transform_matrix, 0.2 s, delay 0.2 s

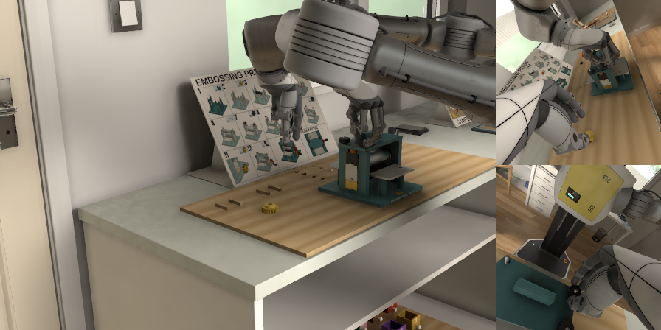R 530 80 914, 0 -1 -100, -99 14 -1, 18, tips 16 33 134, 25 67 135, 6 66 135, -11 43 70. L 568 286 957, 0 0 -100, -50 87 0, 29, tips 15 -28 134, 25 -73 136, 7 -73 135, -11 -44 72. Base. Camera -282 1229 1281, 69 -67 -29, -70 -71 -3
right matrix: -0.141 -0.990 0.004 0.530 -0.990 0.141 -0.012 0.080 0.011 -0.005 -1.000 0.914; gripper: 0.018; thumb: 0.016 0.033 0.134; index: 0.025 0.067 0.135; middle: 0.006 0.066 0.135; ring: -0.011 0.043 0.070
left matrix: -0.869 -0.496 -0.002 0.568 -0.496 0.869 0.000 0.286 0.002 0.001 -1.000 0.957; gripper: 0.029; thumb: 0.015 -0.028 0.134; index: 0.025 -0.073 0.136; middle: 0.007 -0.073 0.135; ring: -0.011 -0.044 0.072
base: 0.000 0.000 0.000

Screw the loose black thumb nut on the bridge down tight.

right matrix: -0.823 -0.568 0.000 0.530 -0.568 0.823 -0.006 0.080 0.004 -0.005 -1.000 0.914; gripper: 0.000; thumb: 0.018 0.058 0.125; index: 0.023 0.056 0.131; middle: 0.006 0.053 0.129; ring: -0.011 0.043 0.066
left matrix: -0.869 -0.496 -0.002 0.568 -0.496 0.869 0.001 0.285 0.001 0.002 -1.000 0.957; gripper: 0.028
base: 0.000 0.000 -0.001
